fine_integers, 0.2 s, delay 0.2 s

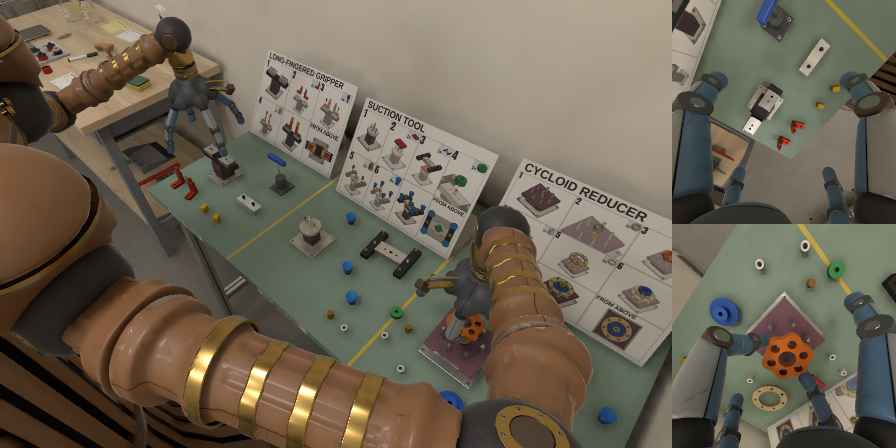R 624 -407 121, 0 1 -100, 98 18 0, 68, tips 0 -42 178, 115 0 177, 0 46 178, -115 0 177. L 449 446 214, 0 0 -100, 0 -100 0, 195, tips 0 110 179, 110 0 179, 0 -110 179, -110 0 179. Base. Camera 184 -621 900, 37 57 -73, 81 -59 -6
62386,-40676,12050,-20093,-24056,-15,6825,0,-4190,17785,11500,-8,17685,10,4595,17782,-11540,26,17718,44900,44612,21416,-31394,-7,14,19540,0,10975,17883,10983,0,17879,-1,-10981,17880,-10981,0,17880,0,0,0

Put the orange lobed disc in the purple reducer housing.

62563,-41159,11484,-20087,-24109,-15,5362,0,-1926,16769,11505,-7,17679,8,1122,16245,-11601,25,17638,44912,44604,21420,-31404,-7,18,19540,0,10977,17882,10983,0,17879,-1,-10981,17880,-10981,0,17880,0,14,4
